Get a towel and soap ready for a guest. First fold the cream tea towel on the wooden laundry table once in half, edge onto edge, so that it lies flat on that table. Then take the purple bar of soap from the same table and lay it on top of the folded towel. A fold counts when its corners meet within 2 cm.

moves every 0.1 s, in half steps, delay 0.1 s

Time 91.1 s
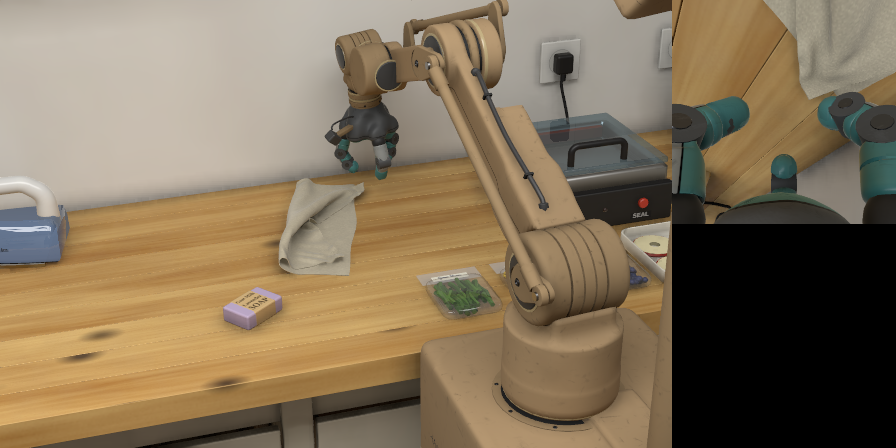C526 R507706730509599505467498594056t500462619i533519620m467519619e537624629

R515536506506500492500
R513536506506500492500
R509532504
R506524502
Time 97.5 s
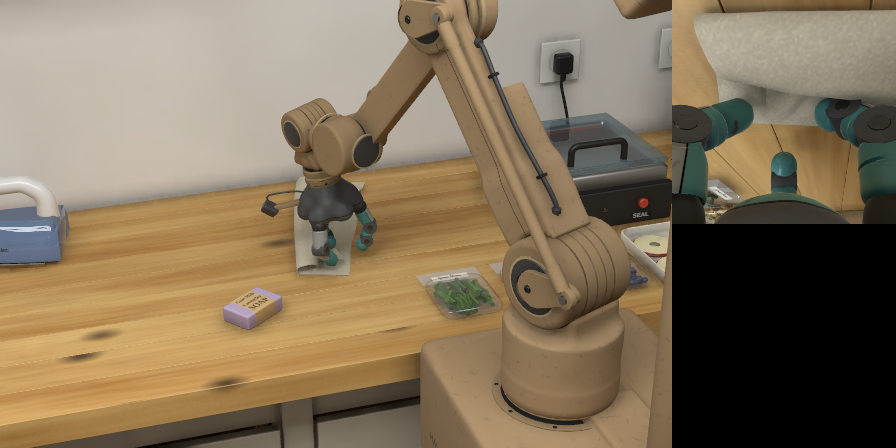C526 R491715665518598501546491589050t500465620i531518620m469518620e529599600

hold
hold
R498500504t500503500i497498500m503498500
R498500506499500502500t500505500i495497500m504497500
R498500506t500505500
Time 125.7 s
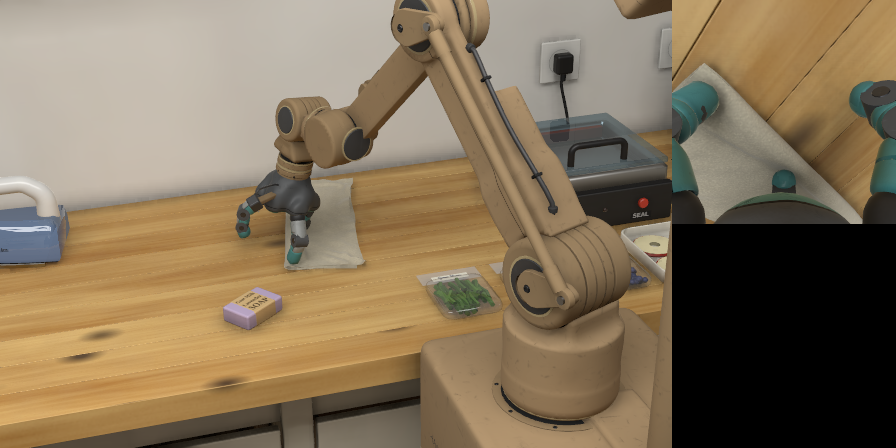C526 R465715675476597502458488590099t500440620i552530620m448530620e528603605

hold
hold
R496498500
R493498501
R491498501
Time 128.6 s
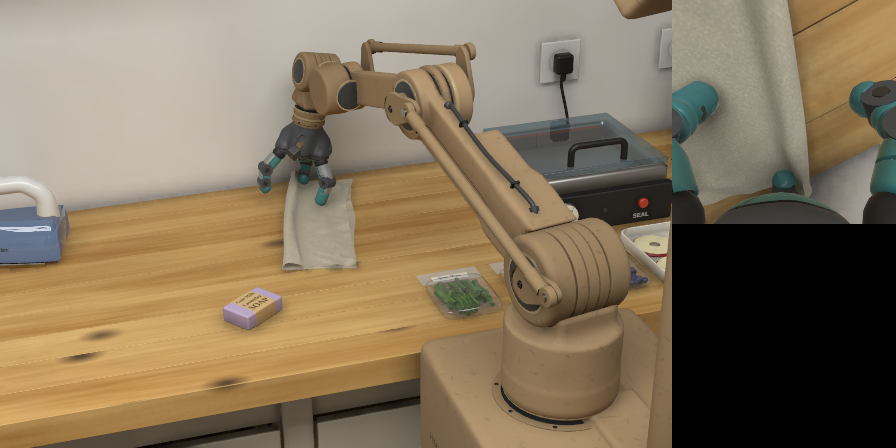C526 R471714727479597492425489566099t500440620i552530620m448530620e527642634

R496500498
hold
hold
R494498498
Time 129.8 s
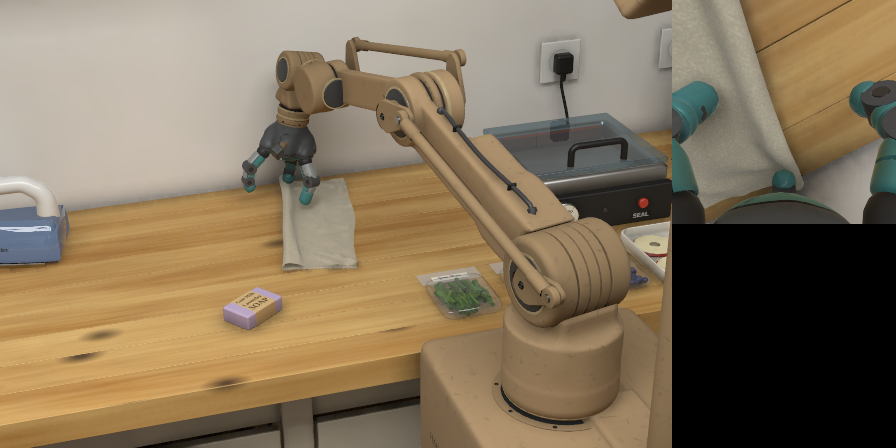C526 R464713725479597492426489566099t500440620i552530620m448530620e524644633

R494442465502498501500
R494440434503492497500
R493450405504486495500
R492462388505484493500
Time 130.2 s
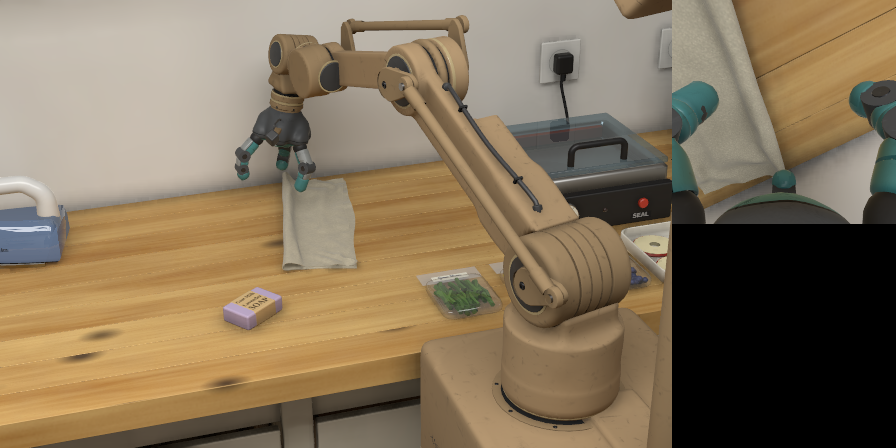C526 R463702714480598493423489563099t500440620i552530620m448530620e524630627

R493472384505482493500
R492480383505480493500
R492484383505480493500
R491488380505482493500
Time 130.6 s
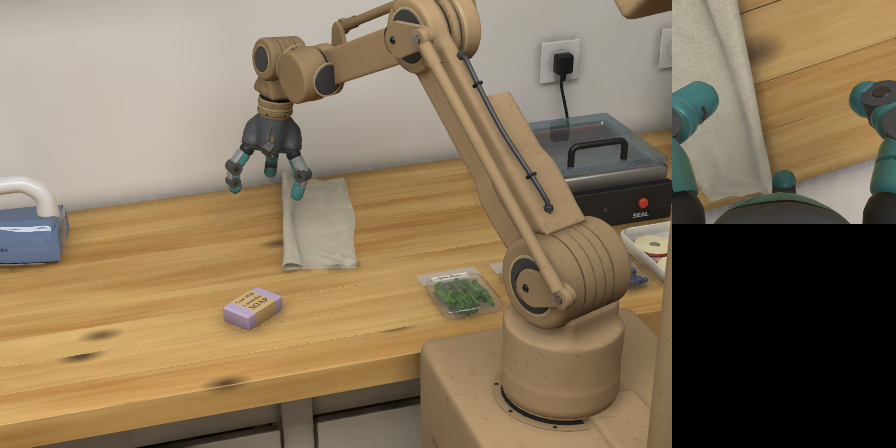C526 R461696692485599495416490553099t500440620i552530620m448530620e526608610

R491492380503482493500
R491496380503480493500
R492500381503480493500
R491504380503482493500
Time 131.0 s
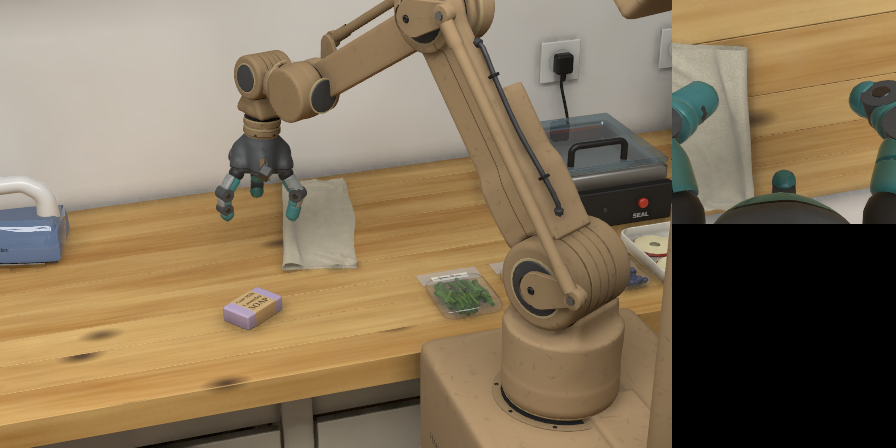C526 R459695663491600498408492538099t500440620i552530620m448530620e528597595

R490508382503482493500
R492514383501482492500
R493518386501482492500
R492522398501482494500
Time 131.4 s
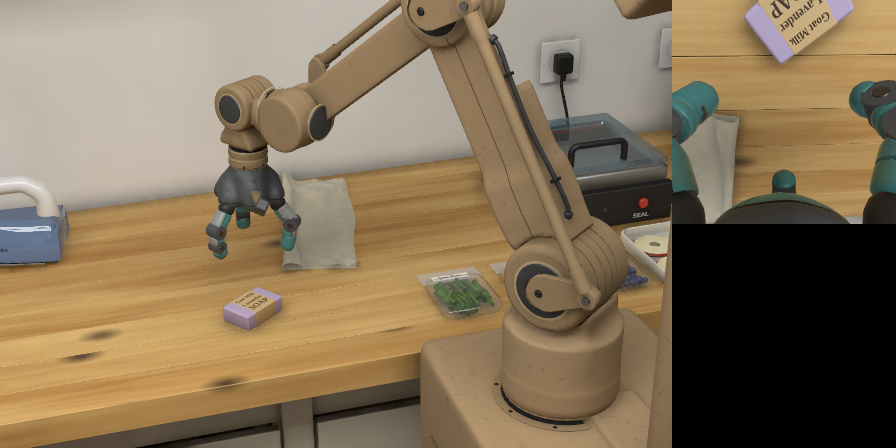C526 R457697637497600500403497525099t500440620i552530620m448530620e529591583

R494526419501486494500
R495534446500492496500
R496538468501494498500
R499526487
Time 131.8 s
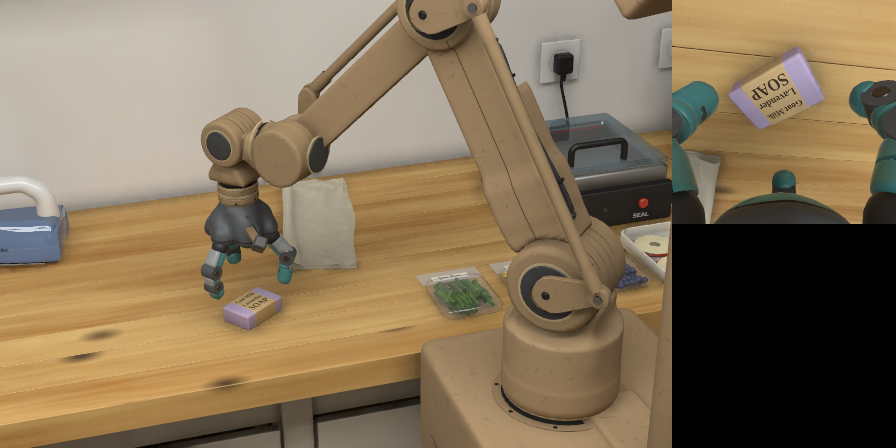C526 R455704622500600501401500516099t500440620i552530620m448530620e527590577

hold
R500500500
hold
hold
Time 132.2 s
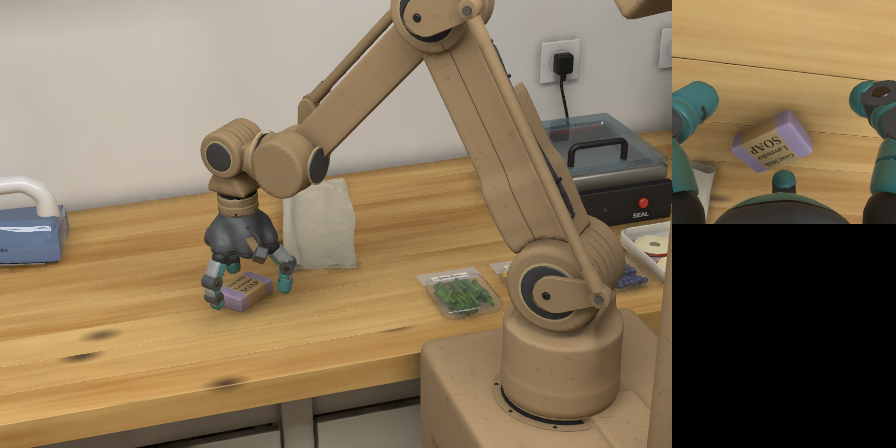C526 R455706621500600501401500515099t500440620i552530620m448530620e526590577

R493498525497498501500t500501500m501499500
R487500551497496501500t500504500i496498500m505497500
R483506565498494499500t500501500i499500500m501499500
R484514558500494500500
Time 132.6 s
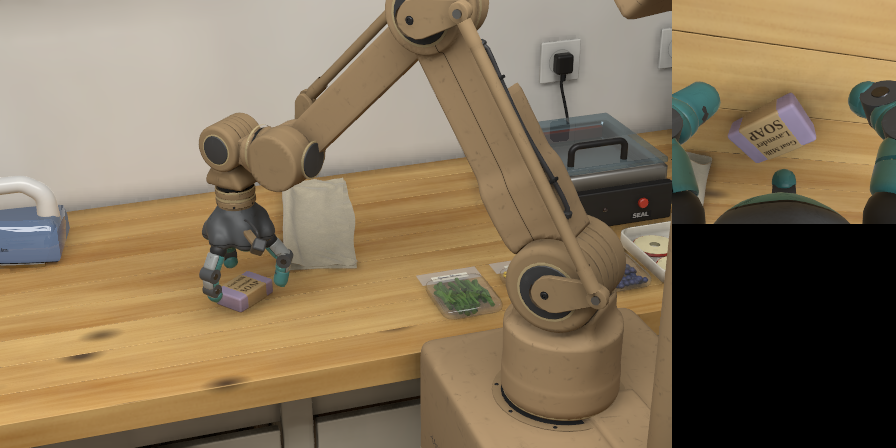C526 R453706628500600500401500513096t500442620i551529620m450529620e524592580

R490528537
R497542512
R500540500500500500500
R501528498
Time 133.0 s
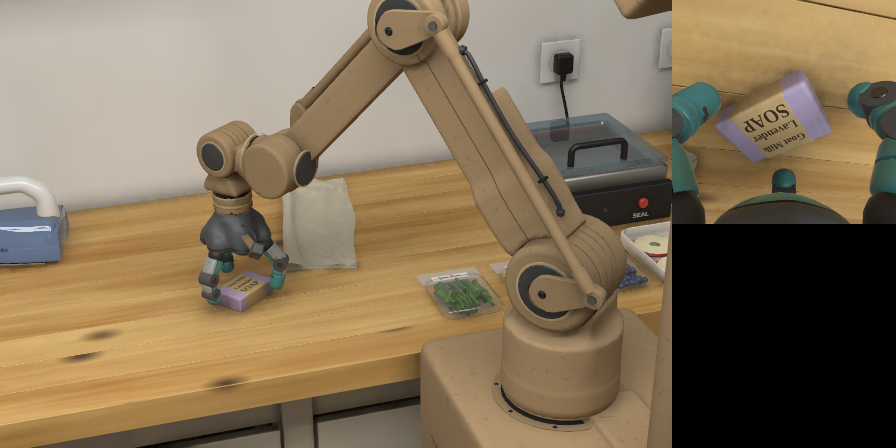C526 R452714634500600500401500511096t500441620i551529620m449529620e519597586

R502514501
hold
R500500500
hold
Rt500502500i499499500m501499500
Rt500505500i496498500m504498500
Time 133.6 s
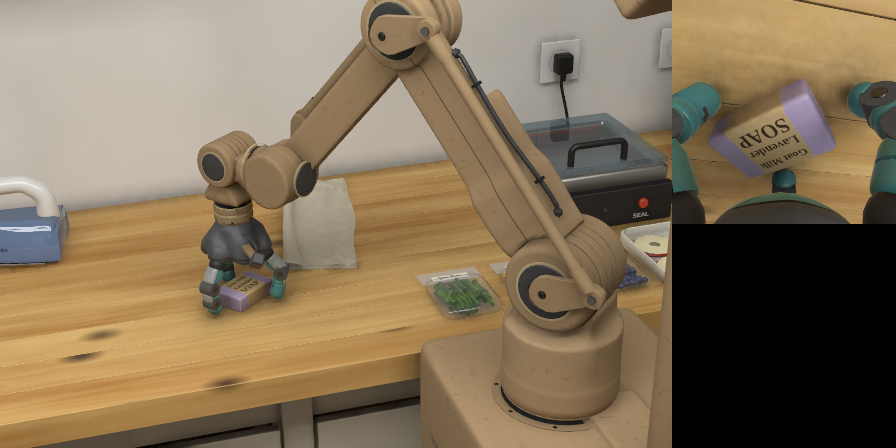C526 R452716634500600499401500511096t500441620i551529620m449529620e517599588

hold
Rt500505500i496498500m504498500
Rt500505500i496498500m504498500
Rt500505500i496498500m504498500
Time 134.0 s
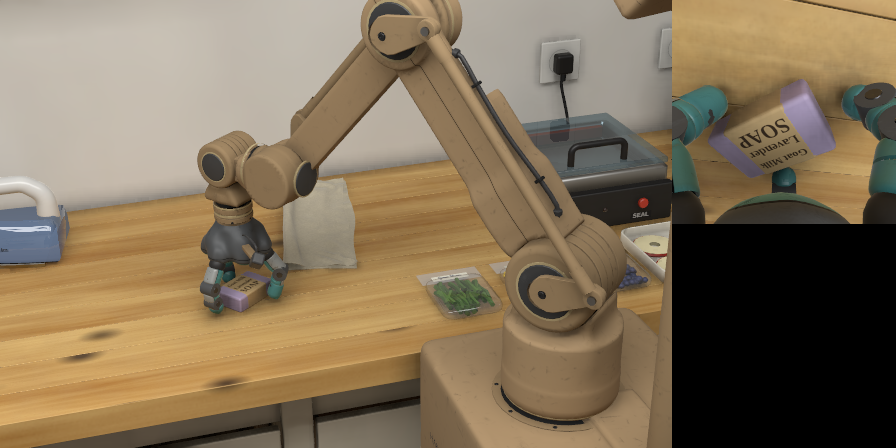C526 R452716634500600499401500511088t500447620i547527620m453527620e517599588

Rt500505500i496498500m504498500
Rt500505500i496498500m504498500
Rt500505500i496497500m504497500
Rt500505500i496497500m504497500
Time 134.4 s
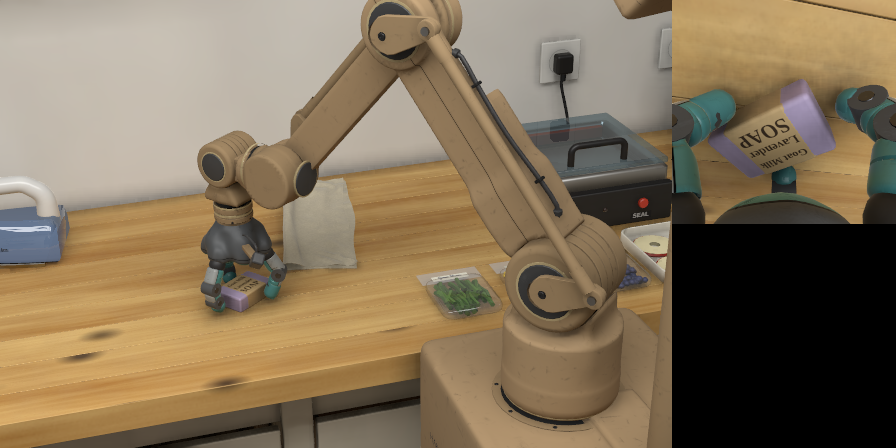C526 R452716634500600499401500511078t500452620i543525620m457525620e517599588

Rt500505500i495497500m504497500
Rt500505500i495497500m505497500
Rt500505500i495497500
Rt500505500i495497500m505497500
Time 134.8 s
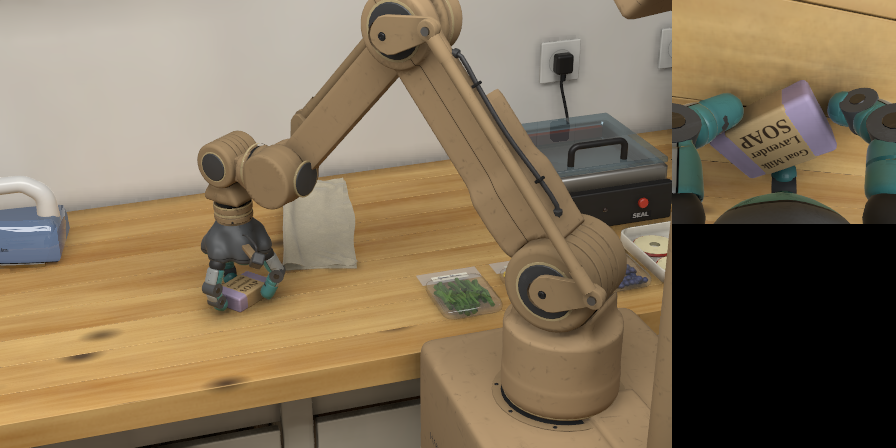C526 R452716634500600499401500511067t500458620i539522620m461522620e517599588

Rt500505500i495497500m505497500
Rt500500499i495497500m501500500
Rt500504499i496498499m504498499
Rt500508497i490494496m510494496
Rt500513495i486492493m516491493
Ri486492493m516491493
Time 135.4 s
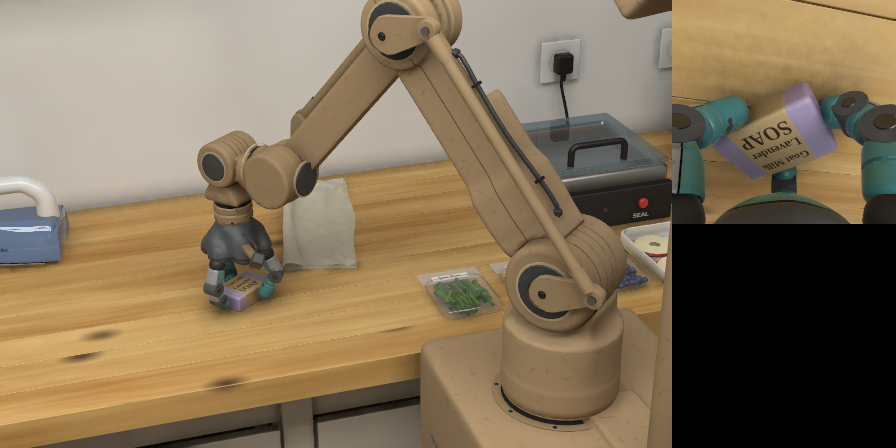C526 R452716634500600499401500511060t500461620i534520620m464521620e517599588

hold
hold
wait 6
R502474501
R504448506
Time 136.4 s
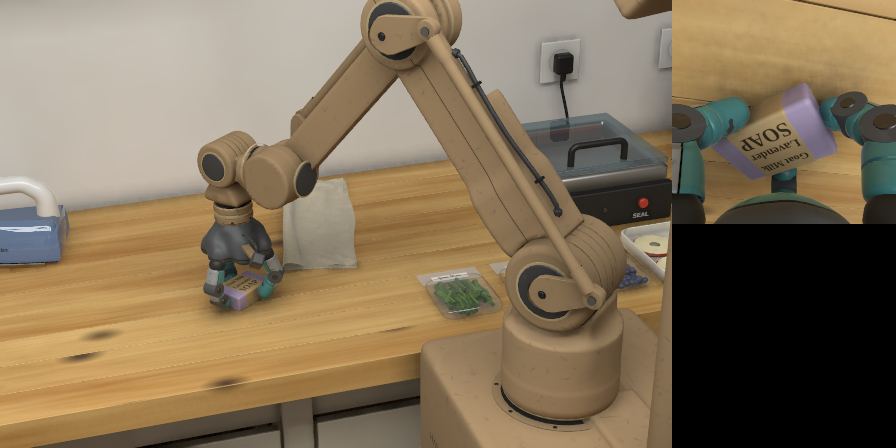C526 R452716634500600499401500511058t500462619i533519619m464521619e517599588

R516442533
R529448565
R540460589
R545472598
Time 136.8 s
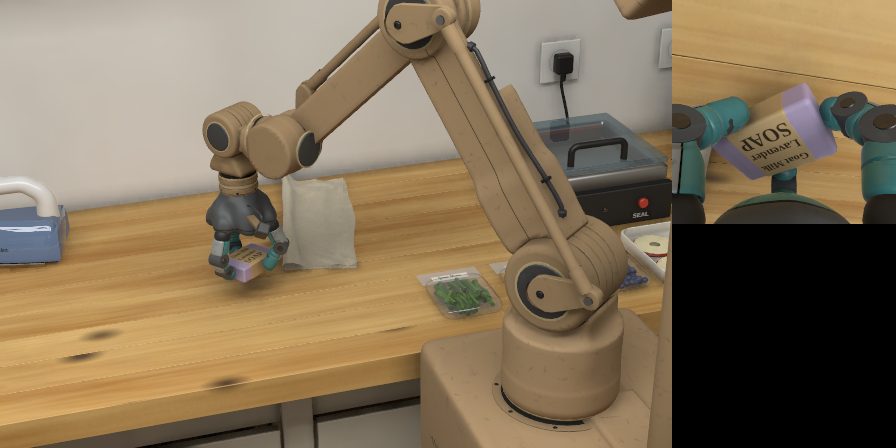C526 R455705641500600499401500511058t500462619i533519619m464521619e523595587

R547482603
R548490606m515490493
R548496606m515490493
R549502604m515490493
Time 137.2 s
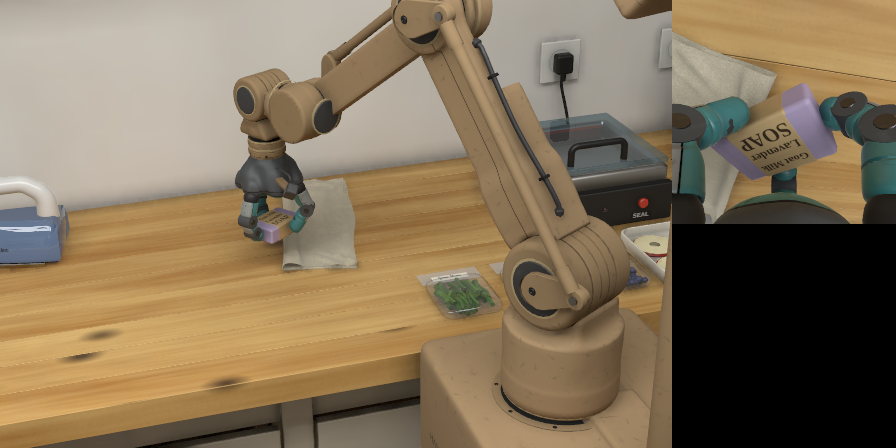C526 R465701664500600499401500511058t500462619i533519619m464521619e527597595

R548508606m515490493
R545514602m515490493
R541522592m515490493
R536528579m515490493
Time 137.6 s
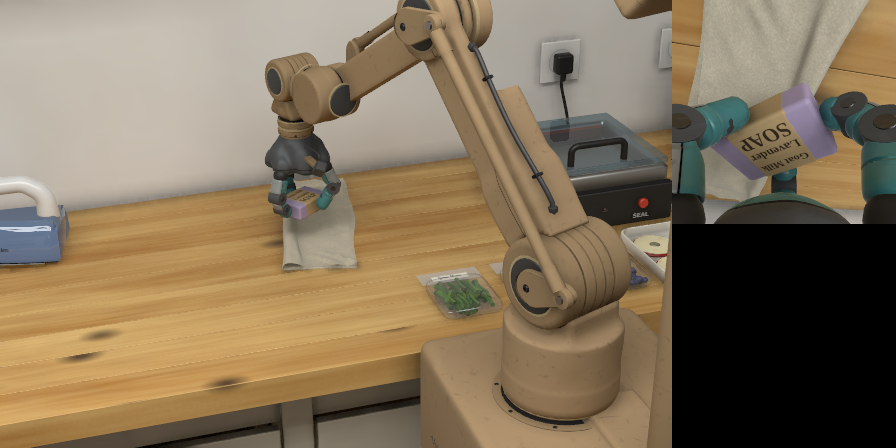C526 R476703686500600499401500511058t500462619i533519619m464521619e529604607

R525538554m515490493
R513548530m514490493
R504542511m514490493
R501530503m514489493
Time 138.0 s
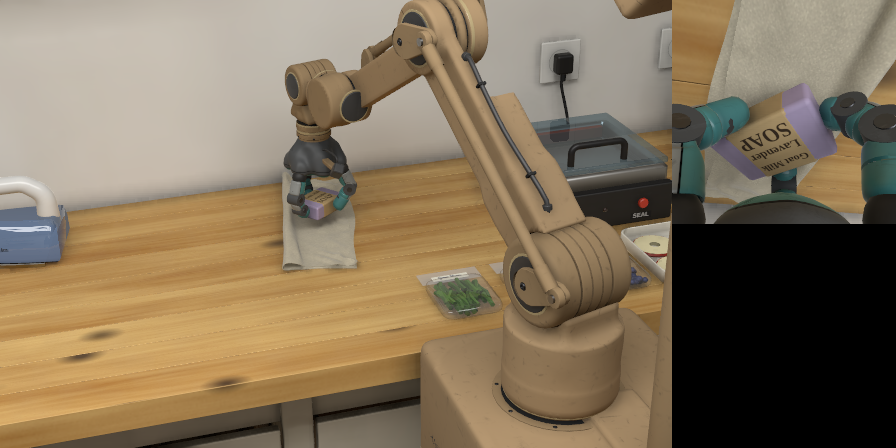C526 R481711699500600499401500511058t500462619i533519619m464521619e529612616

R501516498m514489494
Rm514489494
Rm514489494
R500498500m514489493
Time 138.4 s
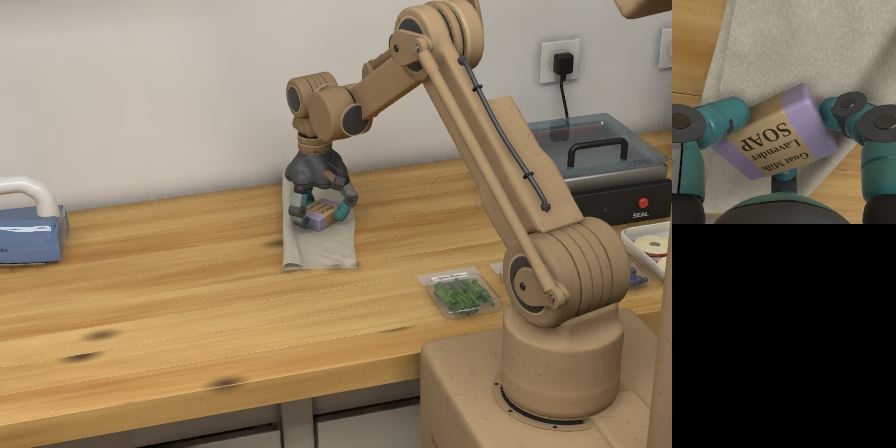C526 R482715699500600499401500511058t500462619i533519619m464521619e528614617

Rt500508497i490495496m511492495
Rt500503499i496498499m504497499
Rt500499500i501500500m500500501
R500496500m499500500
Rt500499500
Ri501500500m500500499
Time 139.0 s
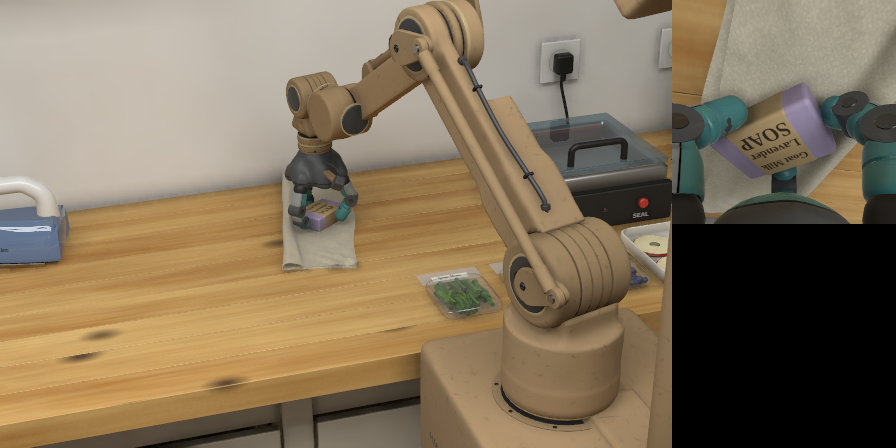C526 R482715699500600499401500511061t500460619i535520619m463522620e528614617

Rt500497500i502501500m498501500
R501498498t500492500i507504500m494503500
R501496498t500488500i509505500m490506500
R500496500t500488500i511507500m490506500
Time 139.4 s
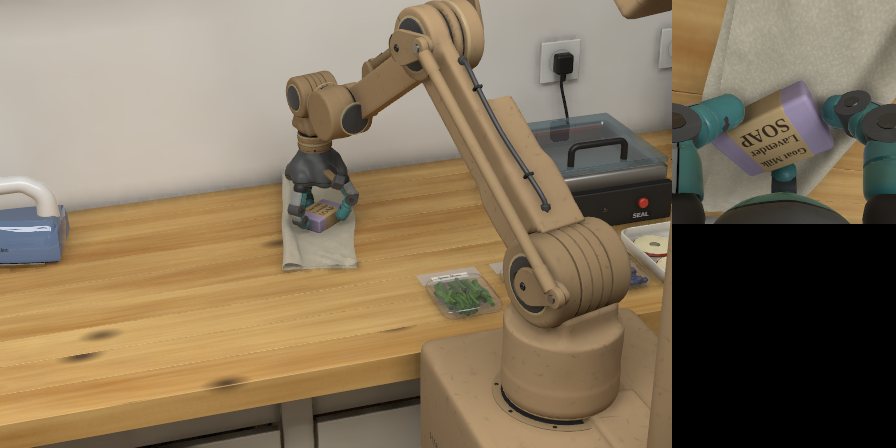C526 R482715699500600499401500511066t500457619i536521619m461523620e528613617

R500494500t500488500i512507500m489506500
R500480500m493504500
R501460498m497502500
R504440495
